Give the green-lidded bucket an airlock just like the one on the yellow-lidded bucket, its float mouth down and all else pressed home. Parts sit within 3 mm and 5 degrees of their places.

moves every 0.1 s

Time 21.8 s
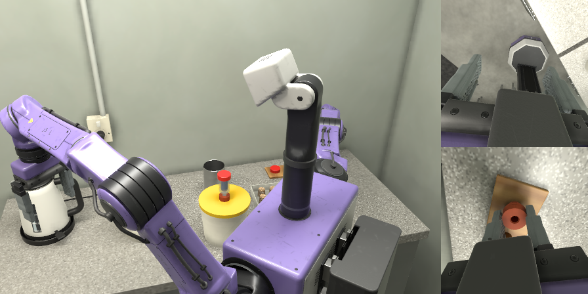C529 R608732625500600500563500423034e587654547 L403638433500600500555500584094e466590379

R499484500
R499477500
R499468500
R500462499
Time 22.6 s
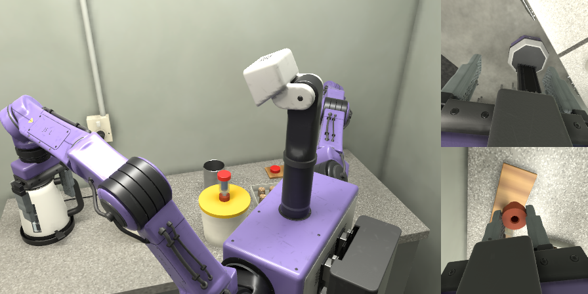C529 R607705624499600501564501423034e588636544 L403638433500600500555500584094e466590379

R485453496500497500500
R476457493499495499500
R466465489499492499500
R458473486499491500500
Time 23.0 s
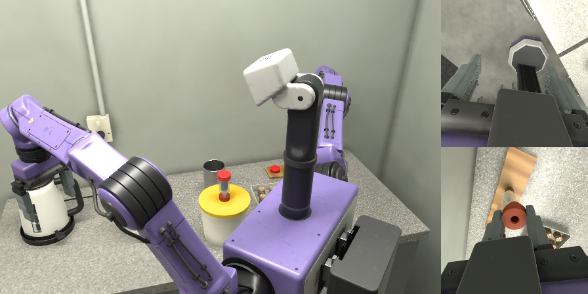C529 R598690621500600500569500428034e585623540 L403638433500600500555500584094e466590379

R454481483500490500500
R453485483500490501500
R453489483499490501500
R452490483499490501500
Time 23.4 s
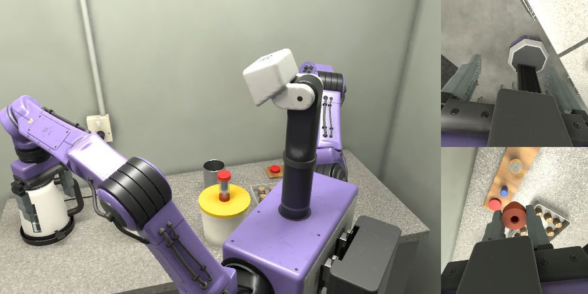C529 R583685616500600501577500436034e578611534 L403638433500600500555500584094e466590379

R452491483499489500500
R452491483500489500500
R451492483500490500500
R450492482500490501500
